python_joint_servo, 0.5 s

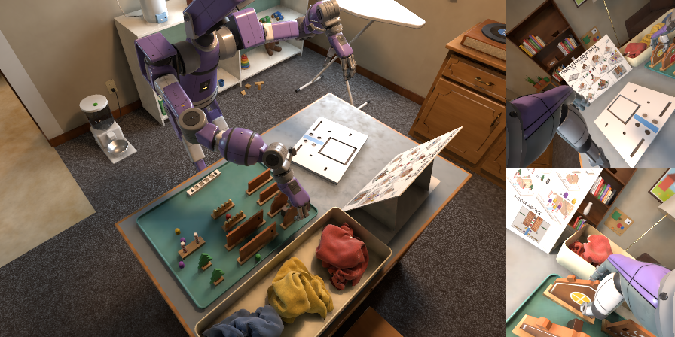R joints 106 12 -79 47 -125 57 -144, 735 -74 899, 0 0 -100, 100 7 0, 30, tips 15 24 124, 21 69 125, 4 69 125, -12 70 122. L joints 60 79 3 118 79 -94 26, 439 382 1111, 0 0 -100, -100 0 0, 96, tips 15 12 123, 21 -106 124, 4 -106 125, -13 -107 122. Torso joints 405. Base. Camera 1129 -558 1816, -52 39 -76, 61 79 -1
right.servo_j([1.859, 0.213, -1.375, 0.813, -2.186, 0.993, -2.508])
right.gripper.move(0.030)
right.move_thumb(0.015, 0.024, 0.124)
right.move_index(0.021, 0.069, 0.125)
right.move_middle(0.004, 0.069, 0.125)
right.move_ring(-0.012, 0.070, 0.122)
left.servo_j([1.052, 1.377, 0.058, 2.052, 1.386, -1.633, 0.461])
left.gripper.move(0.096)
left.move_thumb(0.015, 0.012, 0.123)
left.move_index(0.021, -0.106, 0.124)
left.move_middle(0.004, -0.106, 0.125)
left.move_ring(-0.013, -0.107, 0.122)
torso.move(0.405)
base.move(0.000, 0.000, 0.000)

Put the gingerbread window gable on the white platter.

right.gripper.move(0.013)
right.move_thumb(0.015, 0.032, 0.124)
right.move_index(0.021, 0.059, 0.125)
right.move_middle(0.004, 0.058, 0.126)
right.move_ring(-0.012, 0.060, 0.122)
